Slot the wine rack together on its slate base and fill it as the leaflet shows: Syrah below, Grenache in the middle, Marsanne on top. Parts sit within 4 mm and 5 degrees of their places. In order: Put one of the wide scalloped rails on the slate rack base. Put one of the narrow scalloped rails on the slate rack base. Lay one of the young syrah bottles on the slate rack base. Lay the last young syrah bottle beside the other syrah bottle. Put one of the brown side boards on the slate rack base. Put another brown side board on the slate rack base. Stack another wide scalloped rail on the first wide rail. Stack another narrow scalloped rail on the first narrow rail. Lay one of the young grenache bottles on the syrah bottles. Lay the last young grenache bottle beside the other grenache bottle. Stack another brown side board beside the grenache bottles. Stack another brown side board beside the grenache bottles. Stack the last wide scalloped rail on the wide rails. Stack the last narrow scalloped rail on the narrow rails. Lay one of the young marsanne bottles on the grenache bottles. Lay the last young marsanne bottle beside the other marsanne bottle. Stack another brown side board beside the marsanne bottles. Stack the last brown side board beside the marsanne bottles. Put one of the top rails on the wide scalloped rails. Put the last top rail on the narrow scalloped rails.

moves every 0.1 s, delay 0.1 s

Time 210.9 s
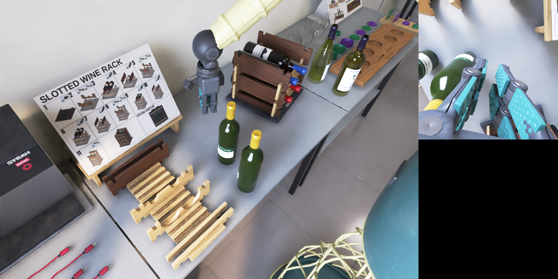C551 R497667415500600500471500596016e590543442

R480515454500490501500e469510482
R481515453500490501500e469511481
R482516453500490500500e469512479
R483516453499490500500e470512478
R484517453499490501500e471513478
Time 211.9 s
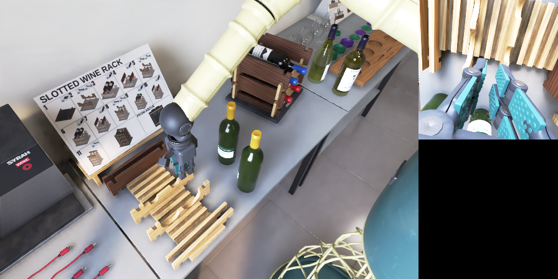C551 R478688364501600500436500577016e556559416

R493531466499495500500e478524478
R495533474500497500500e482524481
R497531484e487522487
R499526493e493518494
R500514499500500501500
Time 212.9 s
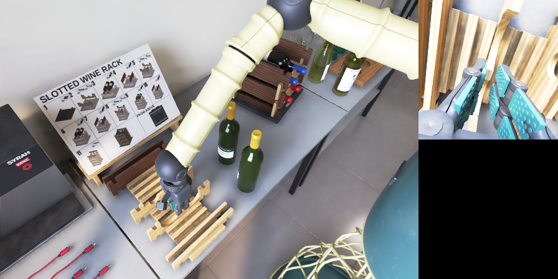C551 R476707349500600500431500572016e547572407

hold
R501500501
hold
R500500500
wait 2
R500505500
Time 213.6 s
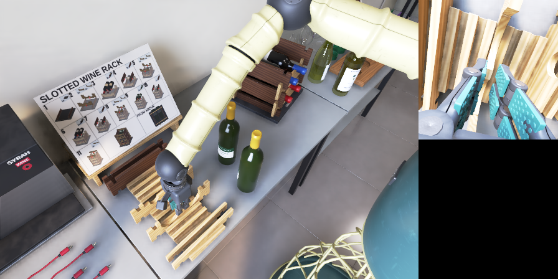C551 R476707349500600500431500572016e547572407

R500512500
R500518500
R500520500e496514497
R500517500e497515499
R500511500
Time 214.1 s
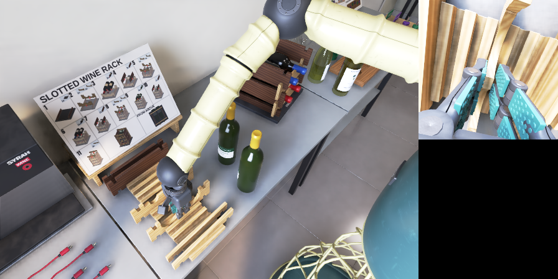C551 R476716349500600500431500572016e546579406

R501506500
hold
hold
R500499500500499500484
hold
R500500500
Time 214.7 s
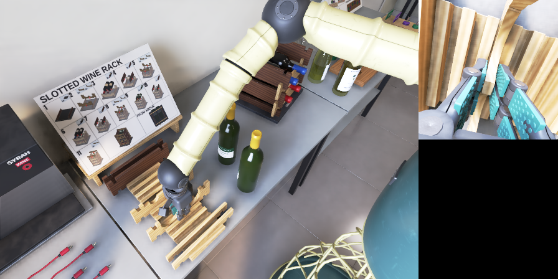C551 R476718349500600500430500572012e545580406

hold
hold
hold
R500489500
R500476500
R499464501e508474506
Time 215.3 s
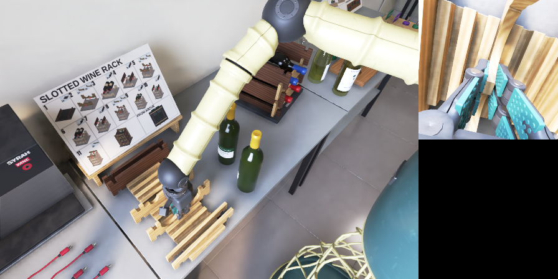C551 R476716349500600500430500572012e546578406

R499457504e511471509
R499456516500500500500e515474516
R499459530e520477523
R500465540e523482527
R500470545e524484527
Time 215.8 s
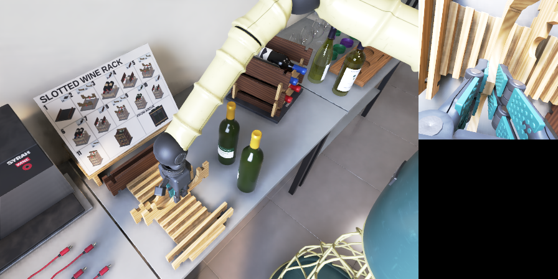C551 R475692359499600500430499571012e556562416

R502474548e525487527
R504475549e526487526
R507477549e527489526
R508479550500499500500e527492526
R510481550500498500500e528493525
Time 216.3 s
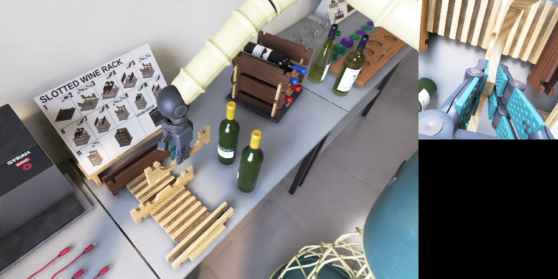C551 R477678385499600499430500571012e570555432

R511482550501498500500e529492523
R513482549501498499500e529494522
R515481549500498499500e530495522
R516482549500498500500e531494521
R517482549500498500500e531495520
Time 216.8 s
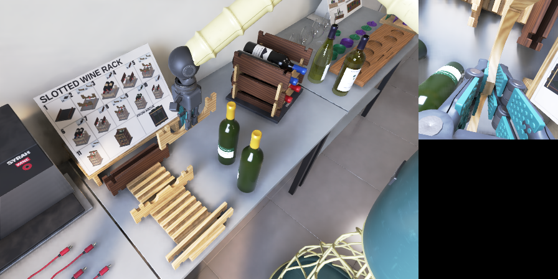C551 R484668414500600500427500568012e588552444

R518483548500498500500e530496518
R518484548501498500500e530497517
R520485548501498499500e530498516
R521484547500498499500e530498515
R523484547500498500500e531498514
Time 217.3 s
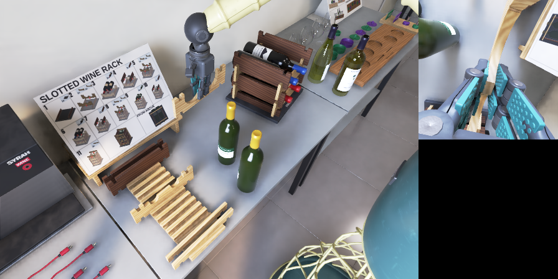C551 R495659441500600500424500565012e605551454

R524484547501498500500e531498513
R525485545500498500500e530499512
R525486545500498500500e529498510
R526486545501498499500e530501510
R526486544501498499500
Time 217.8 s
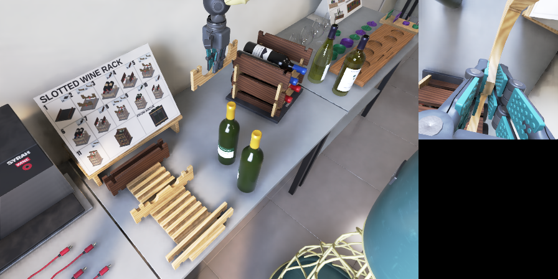C551 R509651467500600500422500562012e622550461

R527487544500498500500
R528488545500498500500
R530490544e527504507
R531491544e526508508
R532493543500499500500
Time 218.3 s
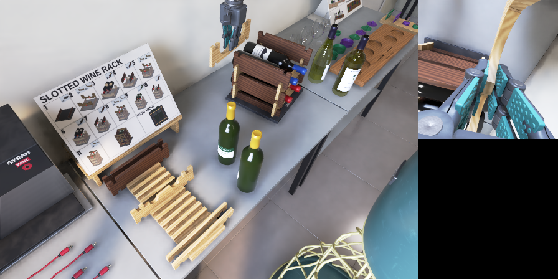C551 R524645492500600500420500560012e638552465

R532494543
R532497541
R532501539e520509505
R529511534e519513505
R525520526e512514505
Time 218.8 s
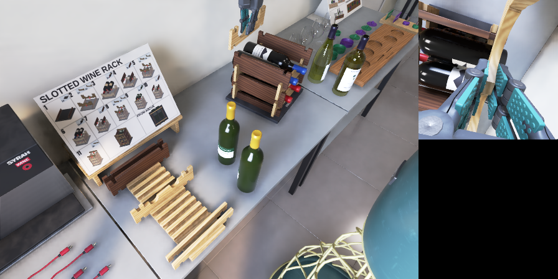C551 R542644515499600499419500559012e649557468

R514525515e505513504
R505523505
R500513499
hold
R500498499
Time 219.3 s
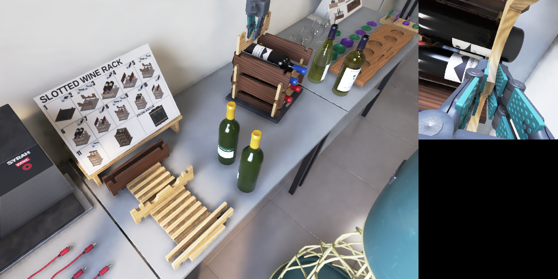C551 R547655521500600499419500559012e650561470

hold
hold
R499502499
R500504499501500499500
R500504499
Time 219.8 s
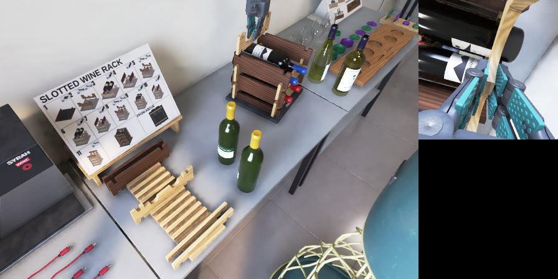C551 R548656521500600500419500559012e650561470

R499504499
R500505499
R500505499
R500505499
R500505499
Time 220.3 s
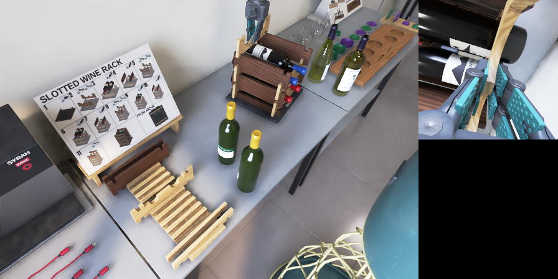C551 R548659521500600500419500559012e649562470

R500505499
R499504499
R499504499
R500504499
R500504499
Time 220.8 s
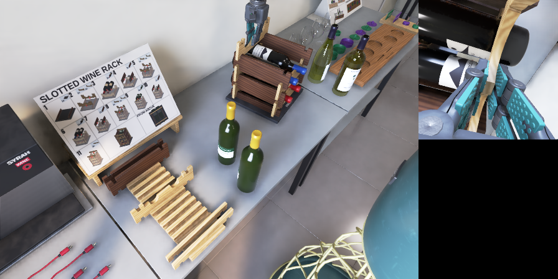C551 R548662521501600500419500559012e648563470

R500504499
R499505499
R499504499
R500502500
hold
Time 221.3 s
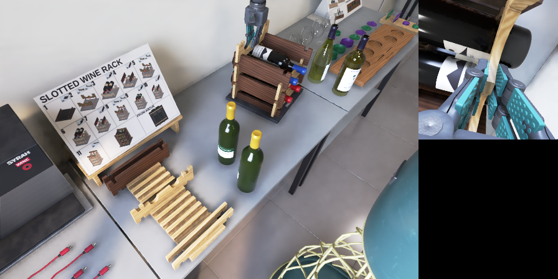C551 R548664521500600500419500559012e648564470

hold
R500501499
R500501499500501500514
R500501499500501500510e502504501
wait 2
R500497500
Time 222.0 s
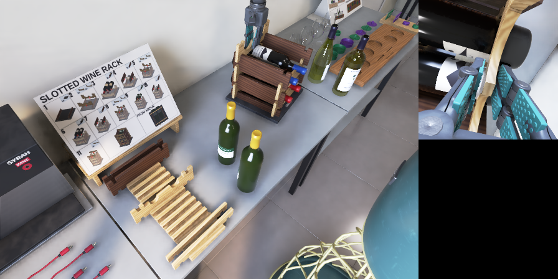C551 R548664521500600500420500559022e649565470

R500486499
R500473498500500500494
R498461494
R493457487e504481495
R485463474e500482495
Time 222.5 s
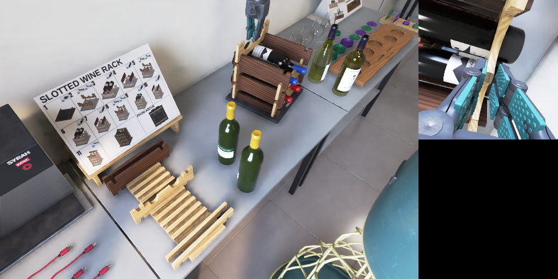C551 R547651520500600500420500560016e651558469

R478474462e494482494
R474485456500501499500e489485494
R473493453500502499500e485488495
R473498452e483490495
R472501452499501500500e481491494
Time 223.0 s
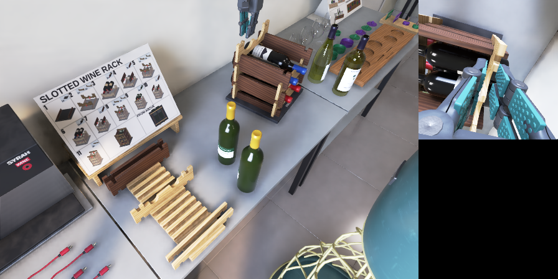C551 R535641498501600501421500561016e644550466

R473504453499502501500e479492494
R473505453e478493494
R474507452500501500500e476495494
R474509451500501500500e473496493
R473510452500502500500e471497492
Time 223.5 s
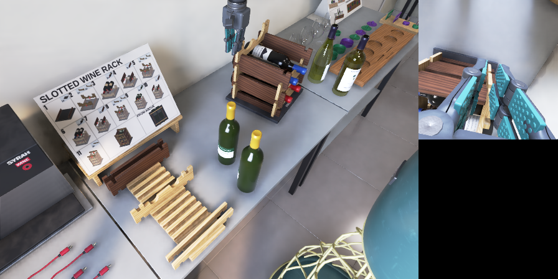C551 R520644471500600501422500563016e631546462

R473510453e470498491
R474511453499501500500e469498490
R474511453499501501500e468499489
R474512454500502501500e468500488
R475513454e466502487
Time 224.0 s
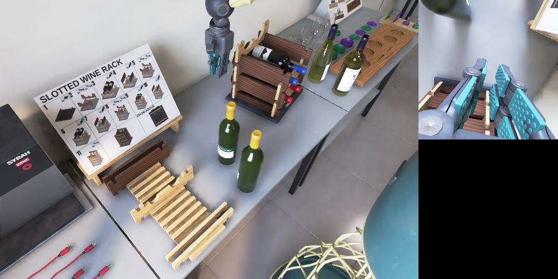C551 R505651445500600500424500565016e613545455

R475514454499501500500e465503485
R475514454499501500500e465503484
R474515454500502500500e464505483
R474515455e464506481
R474516455500501501500e465507480
